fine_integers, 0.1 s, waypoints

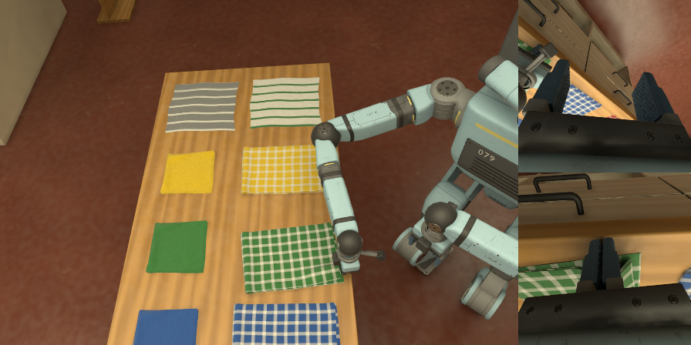R 647 -194 21, -1 0 -100, 61 79 -1, 2. L 540 -12 245, 0 0 -100, 6 100 0, 76. Camera 1197 167 1433, -35 -49 -80, -72 69 -10
64722,-19390,2130,-10101,-29635,30,222,54031,-1237,24538,-1012,-31380,17,7574

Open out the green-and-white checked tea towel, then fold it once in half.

64034,-20099,5130,-10176,-29671,-14,308,58272,-1120,20538,-1889,-31343,10,6374
